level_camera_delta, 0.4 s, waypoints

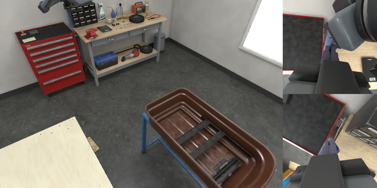R -1022 833 2633, -39 91 11, 28 0 96, 3. L -988 821 2565, -31 74 60, 88 0 47, 7. Base. Camera 2049, 0 68 74, 100 0 0

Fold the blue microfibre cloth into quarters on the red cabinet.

R511499511500500500498 L511499512500500500498 B500500500
